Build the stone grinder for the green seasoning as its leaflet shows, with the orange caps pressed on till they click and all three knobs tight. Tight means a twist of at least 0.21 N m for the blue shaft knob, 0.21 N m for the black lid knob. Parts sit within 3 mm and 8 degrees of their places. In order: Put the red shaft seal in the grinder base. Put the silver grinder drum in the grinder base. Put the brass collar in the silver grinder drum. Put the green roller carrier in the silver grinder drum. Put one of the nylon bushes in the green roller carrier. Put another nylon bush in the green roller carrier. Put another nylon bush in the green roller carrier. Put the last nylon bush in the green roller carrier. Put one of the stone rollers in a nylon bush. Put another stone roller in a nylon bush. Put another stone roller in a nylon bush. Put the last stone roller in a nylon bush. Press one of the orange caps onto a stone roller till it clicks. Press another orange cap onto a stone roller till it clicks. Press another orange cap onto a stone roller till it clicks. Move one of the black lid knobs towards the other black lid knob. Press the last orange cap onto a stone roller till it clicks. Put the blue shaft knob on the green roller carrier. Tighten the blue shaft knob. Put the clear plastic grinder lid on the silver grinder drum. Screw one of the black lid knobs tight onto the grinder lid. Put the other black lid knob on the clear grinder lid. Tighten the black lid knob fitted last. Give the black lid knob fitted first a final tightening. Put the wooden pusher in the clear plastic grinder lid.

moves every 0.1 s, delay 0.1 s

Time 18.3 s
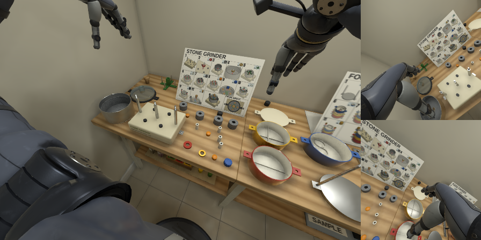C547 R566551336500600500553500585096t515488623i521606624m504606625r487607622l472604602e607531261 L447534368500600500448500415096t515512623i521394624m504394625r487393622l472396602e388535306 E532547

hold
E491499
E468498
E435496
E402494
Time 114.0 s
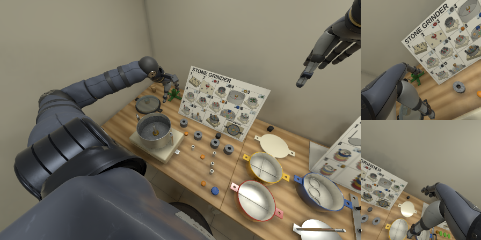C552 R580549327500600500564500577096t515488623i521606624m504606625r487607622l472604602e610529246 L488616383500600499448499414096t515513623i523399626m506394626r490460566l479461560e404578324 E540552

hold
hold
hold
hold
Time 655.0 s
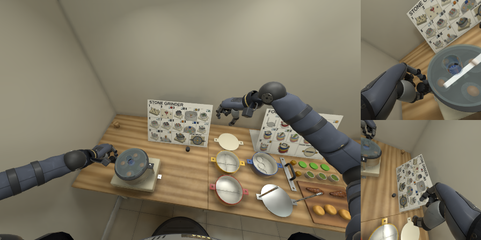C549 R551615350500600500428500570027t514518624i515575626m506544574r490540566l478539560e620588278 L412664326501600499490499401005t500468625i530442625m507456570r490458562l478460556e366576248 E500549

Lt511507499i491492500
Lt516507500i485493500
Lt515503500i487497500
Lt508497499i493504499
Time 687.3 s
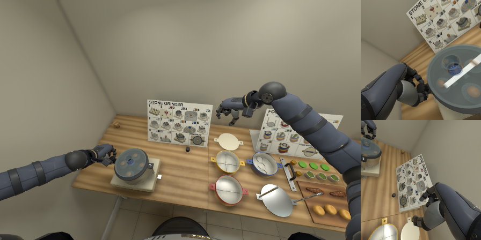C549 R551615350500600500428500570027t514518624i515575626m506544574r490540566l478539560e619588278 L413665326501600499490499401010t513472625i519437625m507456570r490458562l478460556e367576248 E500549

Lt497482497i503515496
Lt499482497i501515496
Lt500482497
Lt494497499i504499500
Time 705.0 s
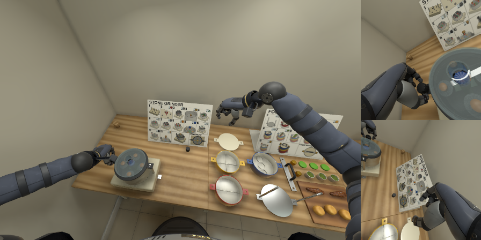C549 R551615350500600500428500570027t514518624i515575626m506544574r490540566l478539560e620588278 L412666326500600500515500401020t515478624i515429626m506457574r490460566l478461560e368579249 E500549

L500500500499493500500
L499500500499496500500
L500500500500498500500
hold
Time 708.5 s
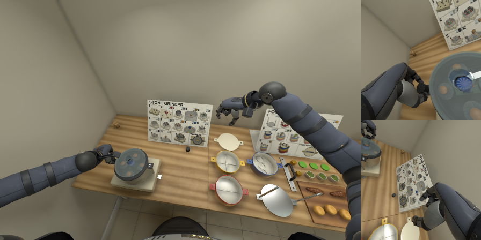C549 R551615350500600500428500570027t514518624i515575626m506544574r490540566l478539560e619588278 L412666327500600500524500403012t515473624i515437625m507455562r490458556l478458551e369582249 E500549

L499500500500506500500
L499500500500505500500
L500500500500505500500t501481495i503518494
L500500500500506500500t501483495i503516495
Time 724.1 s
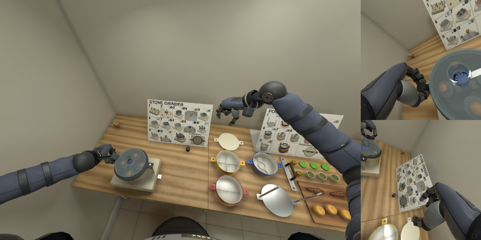C549 R551615350500600500428500570027t514518624i515575626m506544574r490540566l478539560e620588278 L412665326499600500516500401018t518471624i524438625m506437625r490457556l478458551e368579250 E500549

L501500500499505500500
L501500500500505500500
L500500500500505500500
L500500500500505499500
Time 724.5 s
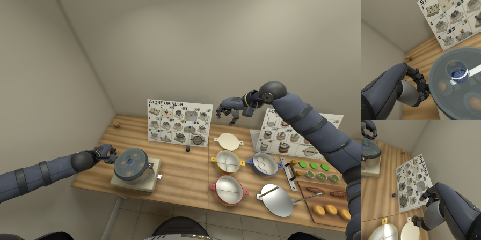C549 R551615350500600500428500570027t514518624i515575626m506544574r490540566l478539560e620588278 L412665326499600499508499400018t518470624i524439625m507437625r490457556l478458551e368578250 E500549

L500500500500505500500
L501500500500505500500
L501500500500505500500t498466485i497516494
L501500500500505500500
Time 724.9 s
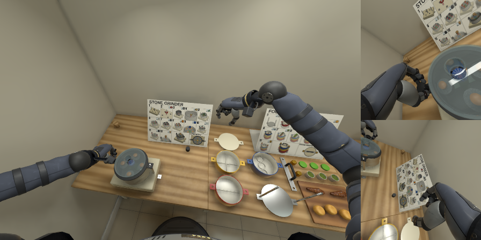C549 R551615350500600500428500570027t514518624i515575626m506544574r490540566l478539560e620588278 L412665326499600499502499400017t519470624i524439625m506437625r490457556l478458551e367577250 E500549

L500500500500505500500
L500500500500505500500
L500500500500504500500
L500500500500503500500t496466485
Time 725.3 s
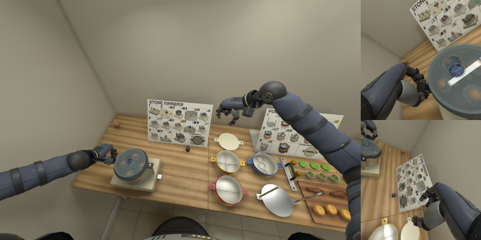C549 R551615350500600500428500570027t514518624i515575626m506544574r490540566l478539560e620588278 L412665326499600499495499400017t520470624i524439625m506437625r490457556l478458551e367576249 E500549

L500500500500503500500
hold
L500500500500502500500
L500500500500502500500
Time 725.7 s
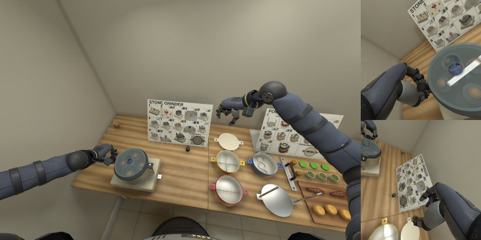C549 R551615350500600500428500570027t514518624i515575626m506544574r490540566l478539560e620588278 L412665326499600499492499400017t520470624i524439625m506437625r490457556l478458551e367575249 E500549

L500500500500502500500t494466485i497515494
L500500500500503500500
hold
L500500500500502500500
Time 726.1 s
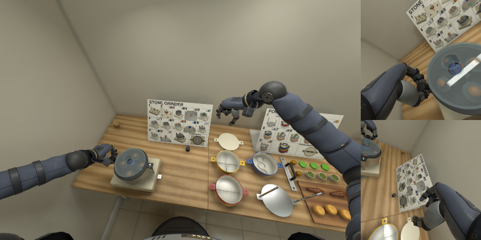C549 R551615350500600500428500570027t514518624i515575626m506544574r490540566l478539560e620588278 L412665326499600500490499401017t520470624i524439625m506437625r490457556l478458551e367575249 E500549

L500500500500502500500
L500500500500502500500
L500500500500502500500t493467485
hold
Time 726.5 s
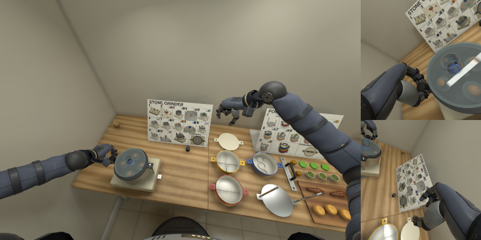C549 R551615350500600500428500570027t514518624i515575626m506544574r490540566l478539560e620588278 L412665326499600500488500401017t519470624i524439625m506437625r490457556l478458551e367575249 E500549

hold
L500500500500503500500
L500500500500504500500t492467485i497514495
L500500500500504499500
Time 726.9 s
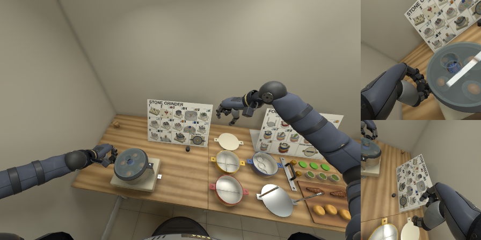C549 R551615350500600500428500570027t514518624i515575626m506544574r490540566l478539560e620588278 L412665326499600500485500401017t519470624i524439625m506437625r490457556l478458551e366575249 E500549

L500499500500504499500
L500499500500504500500
L500500501500504500500
L500499501500504500500t491467484
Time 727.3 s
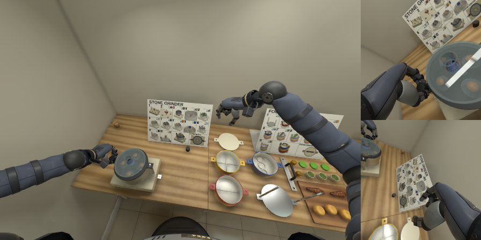C549 R551615350500600500428500570027t514518624i515575626m506544574r490540566l478539560e620588278 L412665326500600500481500402017t519470624i524439625m506437625r490457556l478458551e366574249 E500549

L500499500500504500500
L500500501500503500500
hold
hold
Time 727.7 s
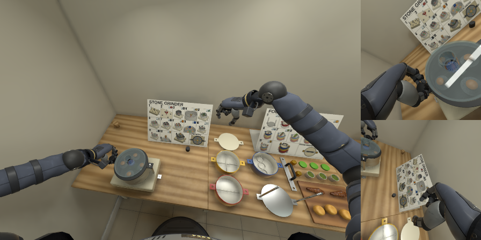C549 R551615350500600500428500570027t514518624i515575626m506544574r490540566l478539560e620588278 L412665327500600500478500403017t519470624i524440625m506437625r490457556l478458551e366574250 E500549

Lt490467485
hold
hold
hold
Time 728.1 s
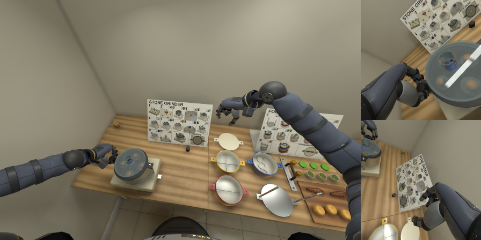C549 R551615350500600500428500570027t514518624i515575626m506544574r490540566l478539560e619588278 L412665327500600500478500403017t518470624i524440625m506437625r490457556l478458551e366574250 E500549

hold
hold
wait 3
Lt490466484i498513495
L500500500500500500500
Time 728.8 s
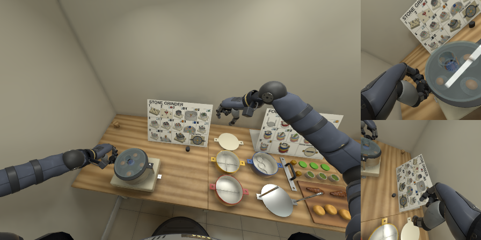C549 R551615350500600500428500570027t514518624i515575626m506544574r490540566l478539560e619588278 L412665327500600500477500403017t518470624i524440625m506437625r490457556l478458551e366574250 E500549

hold
hold
L499500501i498511496m499518492
Lt493468486m499517492
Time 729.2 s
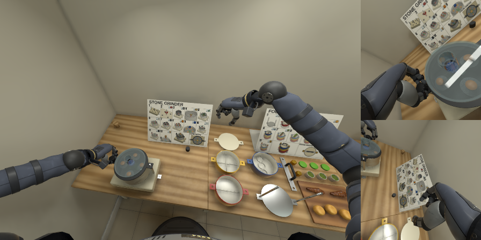C549 R551615350500600500428500570027t514518624i515575626m506544574r490540566l478539560e619588278 L412665326500600500478500402016t516470624i525441624m506436625r490457556l478458551e366574249 E500549

Lt495484495i499505499m500508497
Lt500501500i500499500m501500500
Lt500502500i500498500m501498500
Lt499502500i500497500m501497500
Lt498502500i500496500m500496500
Lt498507500i500490500m500492500r500502502l500501501
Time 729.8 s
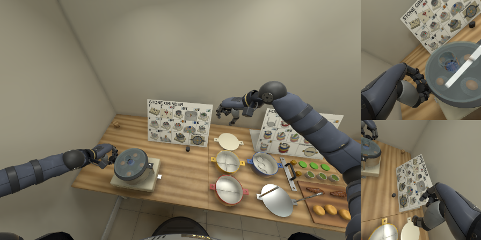C549 R551615350500600500428500570027t514518624i515575626m506544574r490540566l478539560e620588278 L412665327500600500478500403022t518474624i525439625m506434625r490457556l478458551e366574249 E500549

Lt498514500i499484501m500487500r500501504l501503503
Lm500490500r500503504l500502505
Lt499506500i499492500r500501506l500501503
Lr500500504l500500502
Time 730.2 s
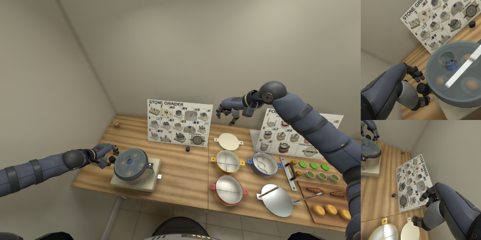C549 R551615350500600500428500570027t514518624i515575626m506544574r490540566l478539560e620588278 L412665327500600500478500403048t515486624i524424626m506422626r490459559l479461554e366574249 E500549

Lt500499500r500500504l501500502
hold
Lr500500502l500500502
Ll500500502
L500498500r500500501
